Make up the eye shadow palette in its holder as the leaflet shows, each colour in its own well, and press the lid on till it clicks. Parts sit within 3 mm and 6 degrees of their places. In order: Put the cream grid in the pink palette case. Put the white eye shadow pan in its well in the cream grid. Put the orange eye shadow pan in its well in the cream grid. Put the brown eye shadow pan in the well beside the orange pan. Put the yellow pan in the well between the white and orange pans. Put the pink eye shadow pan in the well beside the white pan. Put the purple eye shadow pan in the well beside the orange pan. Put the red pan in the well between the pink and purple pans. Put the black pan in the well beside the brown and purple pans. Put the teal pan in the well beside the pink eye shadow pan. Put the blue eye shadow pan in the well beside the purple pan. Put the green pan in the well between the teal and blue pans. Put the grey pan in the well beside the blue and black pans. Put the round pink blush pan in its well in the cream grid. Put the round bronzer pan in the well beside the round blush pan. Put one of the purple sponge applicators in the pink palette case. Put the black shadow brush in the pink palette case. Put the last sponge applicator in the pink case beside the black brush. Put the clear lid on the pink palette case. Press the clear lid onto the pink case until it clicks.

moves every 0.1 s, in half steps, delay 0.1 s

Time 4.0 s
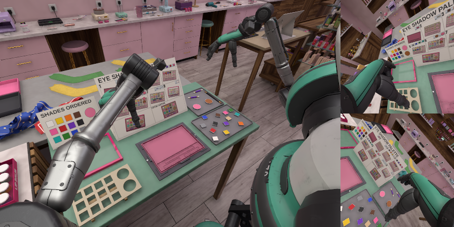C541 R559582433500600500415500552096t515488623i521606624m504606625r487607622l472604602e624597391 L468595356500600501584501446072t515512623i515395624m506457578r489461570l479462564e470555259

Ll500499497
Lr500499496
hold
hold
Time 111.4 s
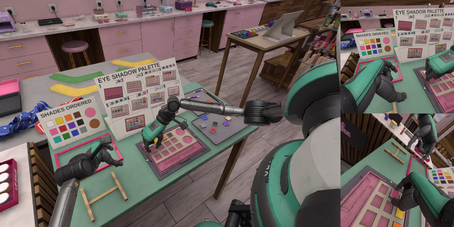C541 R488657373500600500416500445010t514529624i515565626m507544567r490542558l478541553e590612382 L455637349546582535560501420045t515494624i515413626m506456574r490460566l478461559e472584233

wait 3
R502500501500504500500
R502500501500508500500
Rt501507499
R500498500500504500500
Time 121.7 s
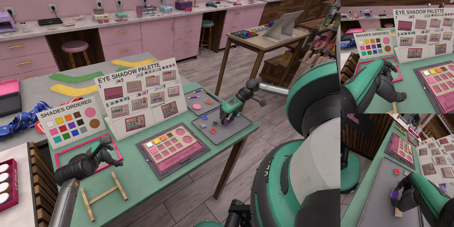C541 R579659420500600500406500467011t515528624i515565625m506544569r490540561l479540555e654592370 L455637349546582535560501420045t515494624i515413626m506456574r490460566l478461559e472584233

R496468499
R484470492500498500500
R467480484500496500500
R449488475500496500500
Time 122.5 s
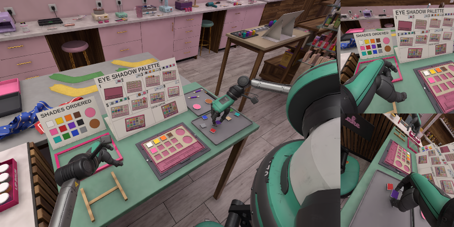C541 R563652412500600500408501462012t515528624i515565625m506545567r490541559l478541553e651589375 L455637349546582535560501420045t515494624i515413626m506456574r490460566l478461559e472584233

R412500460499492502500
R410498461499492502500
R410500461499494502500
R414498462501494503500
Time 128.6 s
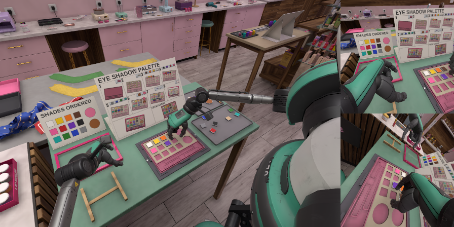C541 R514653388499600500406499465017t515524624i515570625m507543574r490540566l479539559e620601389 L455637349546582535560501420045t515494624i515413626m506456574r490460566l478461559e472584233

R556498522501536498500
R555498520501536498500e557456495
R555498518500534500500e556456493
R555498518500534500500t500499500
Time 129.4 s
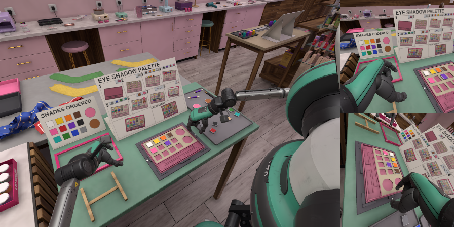C541 R537652397499600500401499516019t515523624i515570625m507543574r490540566l479539559e644586384 L455637349546582535560501420045t515494624i515413626m506456574r490460566l478461559e472584233

R558502523501536498500
R554502522501534498500
R550502520501532498500
R546500519501530498500t500499500
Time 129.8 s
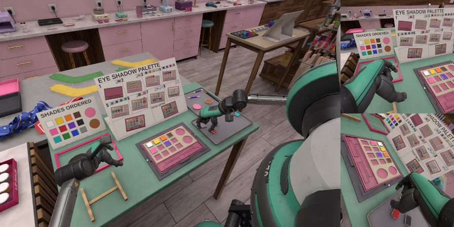C541 R549652401499600500409499541019t515523624i515570625m507543574r490540566l479539559e653591372 L455637349546582535560501420045t515494624i515413626m506456574r490460566l478461559e472584233

R543498517500528500500
R535500515500524500500
R528504510500518500500
R521512507499512497500
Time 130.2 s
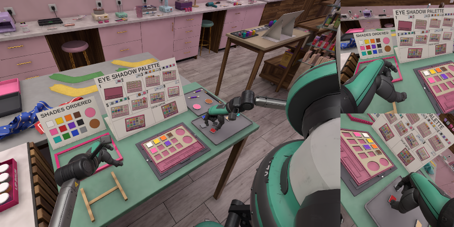C541 R558652405499600500418499558019t515522624i515570625m507543574r490540566l479539559e657594361 L455637349546582535560501420045t515494624i515413626m506456574r490460566l478461559e472584233

R511520504499508497500
R504522501
R499520497e498502499
R498514499e499500502
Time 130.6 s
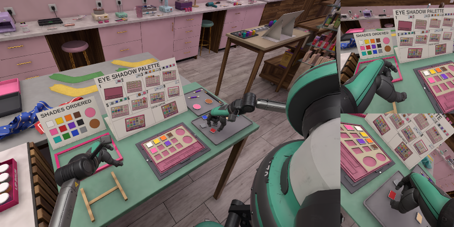C541 R561655406500600500422500563019t515522624i515570625m507543574r490540566l479539559e657596358 L455637349546582535560501420045t515494624i515413626m506456574r490460566l478461559e472584233

Re499500502
hold
hold
hold
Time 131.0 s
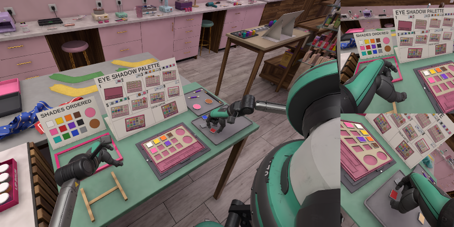C541 R560657406500600500422500563019t515522624i515570625m507543574r490540566l479539559e657596359 L455637349546582535560501420045t515494624i515413626m506456574r490460566l478461559e472584233

hold
R500500500
R499502502
R499504504
R499506504
R499506502
R500506500
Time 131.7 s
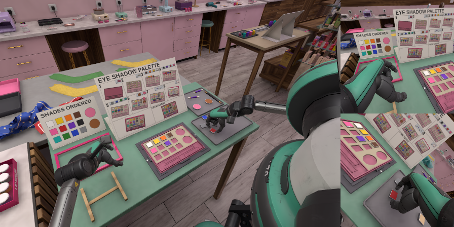C541 R560658406500600500422500563019t515522624i515570625m507543574r490540566l479539559e656596359 L455637349546582535560501420045t515494624i515413626m506456574r490460566l478461559e472584233

R500508500
R502508501
R502508501
R500508500
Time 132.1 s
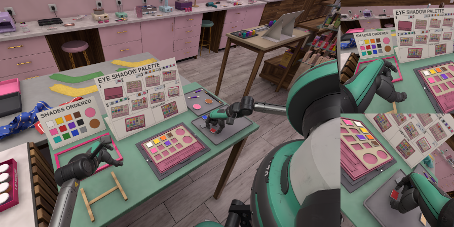C541 R560660407500600500422500563019t515522624i515570625m507543574r490540566l479539559e656597359 L455637349546582535560501420045t515494624i515413626m506456574r490460566l478461559e472584233

R500500500
Ri499502500
hold
hold
hold
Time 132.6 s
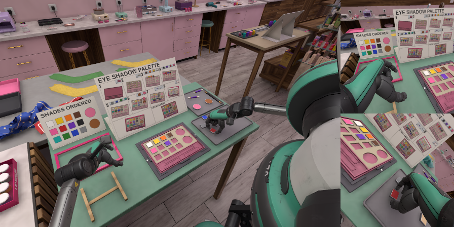C541 R560660407500600500422500563020t515522624i515570625m507543574r490540566l479539559e656597359 L455637349546582535560501420045t515494624i515413626m506456574r490460566l478461559e472584233

hold
Rt500501500
Rt500504500i500496500
hold
Rt500504500i500496500
Rt500503500i500495500
Rt500503500
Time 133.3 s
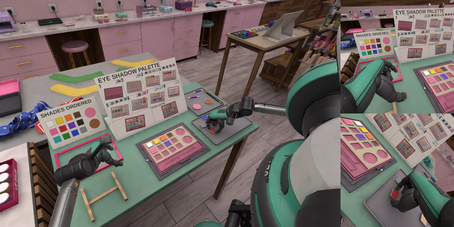C541 R560660407500600500422500563014t515527624i515568625m507543574r490540566l479539559e656597359 L455637349546582535560501420045t515494624i515413626m506456574r490460566l478461559e472584233

Rt500503500i500495500
R500500500t500501500i500497500
Rt500505499i501494498m500500498r500500498l500500498
Rm500500497r500500497
Rt501507498i501493498m500500497r500500497l500500497
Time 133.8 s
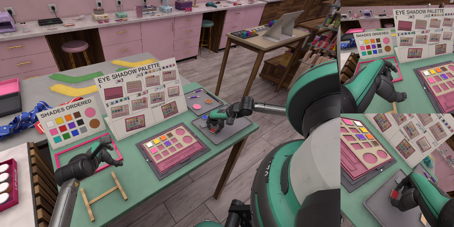C541 R560660407500600500422500563011t515528624i515565625m507543573r490540565l479539558e656597359 L455637349546582535560501420045t515494624i515413626m506456574r490460566l478461559e472584233

Rm500500497r500500497
Ri501494499m500500497r500500497l500501498
Rm500500497l500501498
R500494500
R500486500t500506499m500501498r500501498l500500499
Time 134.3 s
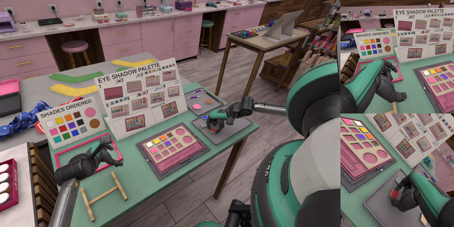C541 R560660407500600500422500563011t515528624i515565625m507543569r490540561l478540555e656597359 L455637349546582535560501420045t515494624i515413626m506456574r490460566l478461559e472584233

R500478500
R500472500
R492470497
R483470494500502500500
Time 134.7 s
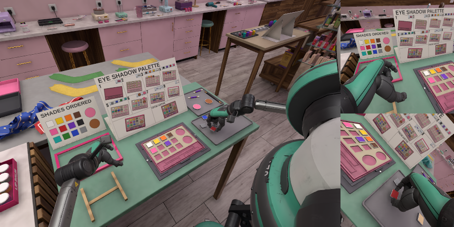C541 R560656407500600500422500563012t515528624i515565625m507544567r490541559l478540554e657596359 L455637349546582535560501420045t515494624i515413626m506456574r490460566l478461559e472584233

R465480485500504500500
R447490475500508500500
R433496467500510500500
R424498464500512500500
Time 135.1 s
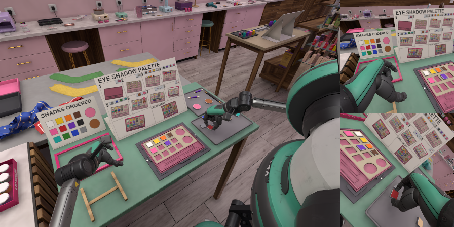C541 R554652404500600500424500565012t515528624i515565625m507544567r490541559l478540554e653599362 L455637349546582535560501420045t515494624i515413626m506456574r490460566l478461559e472584233

R420500463500512500500
R418500462500512500500
R420498463500512500500
R420498463500512500500
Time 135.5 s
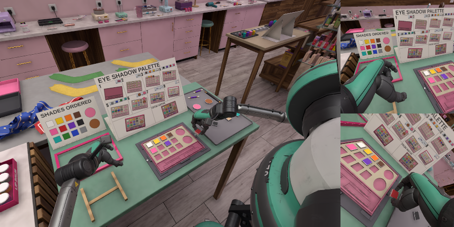C541 R540652397500600500429500571012t515528624i515565625m507544567r490541559l478540554e639610367 L455637349546582535560501420045t515494624i515413626m506456574r490460566l478461559e472584233

R419498465499512502500
R419498465499512502500
R423498466500510500500t501507499r499501499
R429500468502510501500
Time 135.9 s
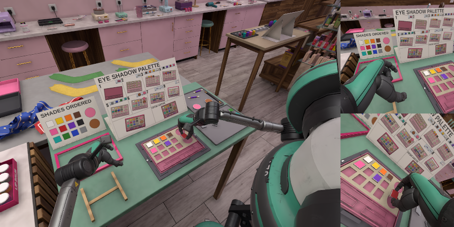C541 R521652389500600500437500578012t515528624i515565625m507544567r490541559l478540554e620620366 L455637349546582535560501420045t515494624i515413626m506456574r490460566l478461559e472584233

R436500471502510501500
R442498473500508500500
R447498477500508500500
R452498480499506502500
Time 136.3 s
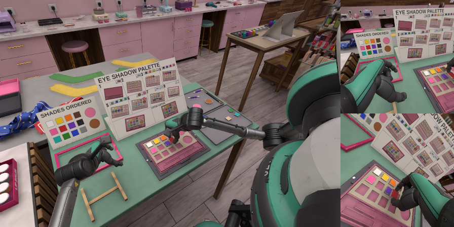C541 R508652383500600501442500581011t515528625i515565625m507544567r490542559l478540554e604625363 L455637349546582535560501420045t515494624i515413626m506456574r490460566l478461559e472584233

R461500484499506502500
R469504487
R479510488500504500500
R488514493
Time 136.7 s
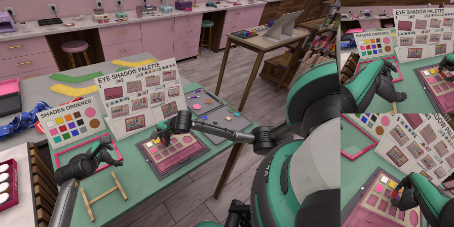C541 R498652379500600500446500584011t515528625i515565625m507544567r490542559l478540554e594627360 L455637349546582535560501420045t515494624i515413626m506456574r490460566l478461559e472584233

R495514496
R500512500
R502508501
hold
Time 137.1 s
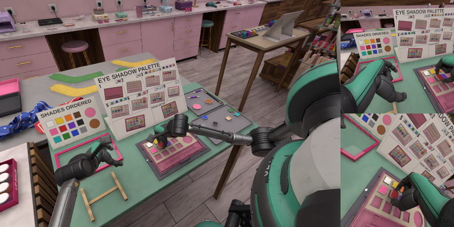C541 R497655378500600500447500585011t515528625i515565625m507544567r490542559l478540554e593627359 L455637349546582535560501420045t515494624i515413626m506456574r490460566l478461559e472584233

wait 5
R500500500
R499502502
R499504504
R499504504
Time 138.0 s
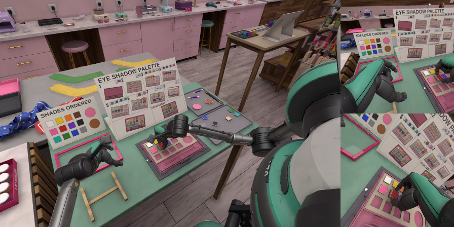C541 R497656378500600500447500585011t515528625i515565625m507544567r490542559l478540554e593627359 L455637349546582535560501420045t515494624i515413626m506456574r490460566l478461559e472584233

hold
hold
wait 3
Rt501503499i500497499
Rt500501500i500499500
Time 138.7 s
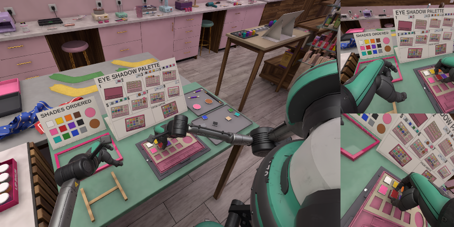C541 R496656378500600500447500585011t515528625i515565625m507544567r490542559l478540554e593627359 L455637349546582535560501420045t515494624i515413626m506456574r490460566l478461559e472584233

Rt500499500i500501500
Rt500498500i500502500
Rt500498500i500502500
Rt500497500i500503500
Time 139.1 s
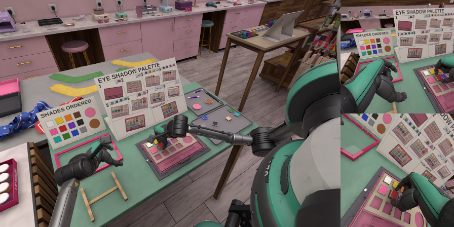C541 R497656378500600500447500585014t515527625i515567626m507544567r490542559l478540554e593627359 L455637349546582535560501420045t515494624i515413626m506456574r490460566l478461559e472584233

Rt500498500i500502500m500500502r500500502l500500502
Rm500501503r500500503l501498503
Rm499500505r500500504
Rm499499504r500501503l501499503
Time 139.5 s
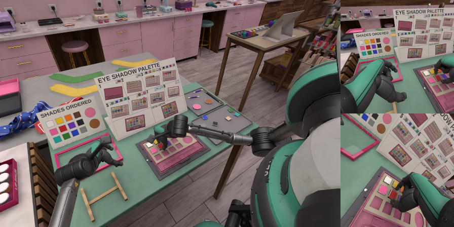C541 R497656378500600500447500585018t515524625i515569626m507545569r490541560l478540556e593627359 L455637349546582535560501420045t515494624i515413626m506456574r490460566l478461559e472584233

Rm500499504r500500502l500500503
Rm500500502r500500502l500500502
Rm500500502l500501501
Rr500499501
Rr500499501
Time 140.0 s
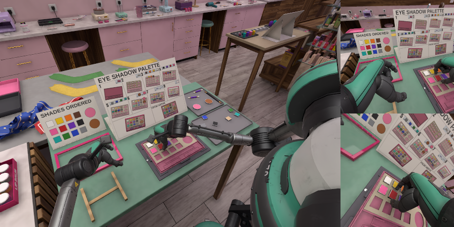C541 R496656378500600500447500585017t515524625i515570626m506543574r490541565l478539559e593627359 L455637349546582535560501420045t515494624i515413626m506456574r490460566l478461559e472584233

hold
R501500498r500499501
R503500497
hold
R503500497
R501502498
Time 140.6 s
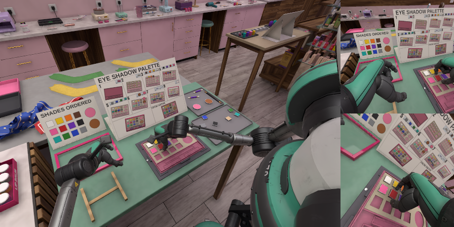C541 R497656378500600500447500585017t515524625i515570626m506543574r490540566l479539559e593627359 L455637349546582535560501420045t515494624i515413626m506456574r490460566l478461559e472584233

R499502497
R499502497
R499500496e500498506
R501500496
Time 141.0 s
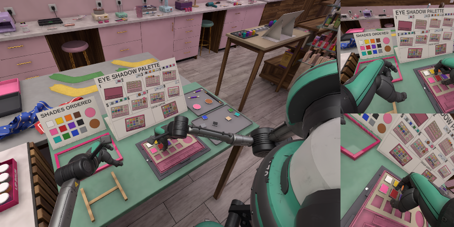C541 R497657378500600500447500585017t515524625i515570626m506543574r490540566l479539559e593627358 L455637349546582535560501420045t515494624i515413626m506456574r490460566l478461559e472584233

hold
hold
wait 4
R504490501
R508482503
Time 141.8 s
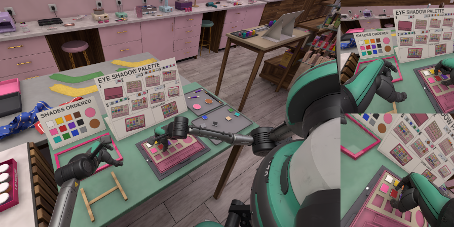C541 R497657377500600500447500585017t515524625i515570626m506543574r490540566l479539559e594627359 L455637349546582535560501420045t515494624i515413626m506456574r490460566l478461559e472584233

R514480507500496500500
R525484513500494500500
R540488525500488500500
R552492534500486500500
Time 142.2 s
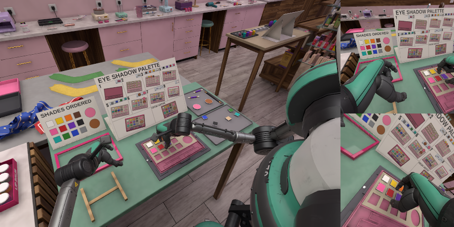C541 R500653379500600500445500583017t515524625i515570626m506543574r490540566l479539559e596626361 L455637349546582535560501420045t515494624i515413626m506456574r490460566l478461559e472584233

R565498543500482500500
R574500548500480500500i500501500
R580500550500478500500
R584498551500476500500t500499500
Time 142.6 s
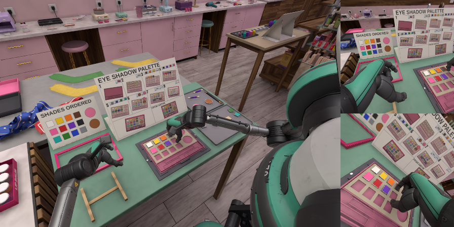C541 R510653386500600500437500577017t515524625i515570626m506543574r490540566l479539559e612623367 L455637349546582535560501420045t515494624i515413626m506456574r490460566l478461559e472584233

R584500549500476500500
R585500548500478500500
R585500548500478500500
R582498549500478500500
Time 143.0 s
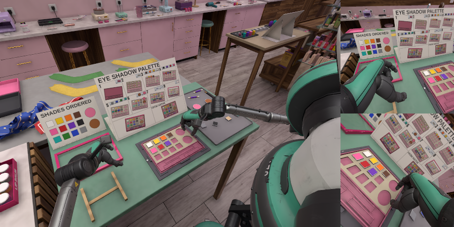C541 R530653397499600500423499564019t515523625i515571626m506544574r490540566l479539559e633611372 L455637349546582535560501420045t515494624i515413626m506456574r490460566l478461559e472584233

R582496551501476498500
R584496549501476498500t500499500
R579498546498478499500
R571500540498482499500
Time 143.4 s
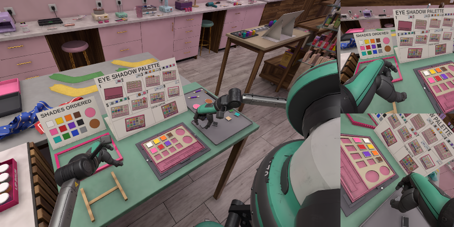C541 R547652408500600501413499550019t515523625i515571626m506544574r490540566l479539559e649595372 L455637349546582535560501420045t515494624i515413626m506456574r490460566l478461559e472584233

R563500538500484500500e527486472
R557500536501484498500i500501500e517510464
R549504530501486498500e511512470
R537506522500490500500e506512479
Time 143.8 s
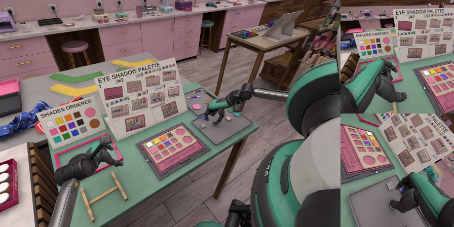C541 R560652416500600500408500539019t515523625i515571626m506544574r490540566l479539559e656591367 L455637349546582535560501420045t515494624i515413626m506456574r490460566l478461559e472584233

R525516513500494500500e500516483
R513522505e495520485
R502522501e494514494
R499518497e496508499
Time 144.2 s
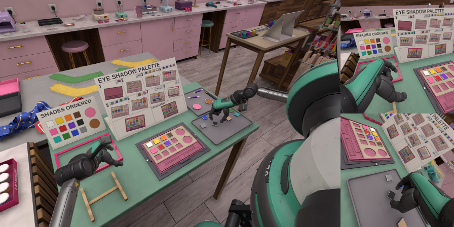C541 R566655419499600500406499534020t515523625i515571626m506544574r490540566l479539559e656594363 L455637349546582535560501420045t515494624i515413626m506456574r490460566l478461559e472584233

R498510499
hold
hold
hold
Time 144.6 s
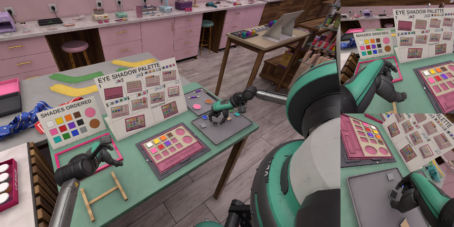C541 R566657419500600500406500534020t515523625i515571626m506544574r490540566l479539559e655595363 L455637349546582535560501420045t515494624i515413626m506456574r490460566l478461559e472584233

hold
R500500500
R497502501500498500500
R497506501
R497508501
R500506500
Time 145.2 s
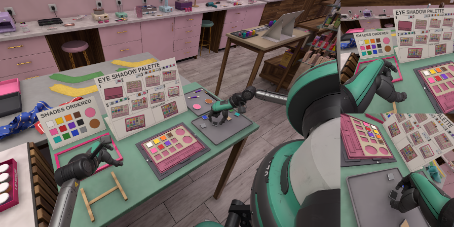C541 R565658419500600500406500533020t515523625i515571626m506544574r490540566l479539559e655595363 L455637349546582535560501420045t515494624i515413626m506456574r490460566l478461559e472584233

R500506500
R501506498
R501506498
R500508500
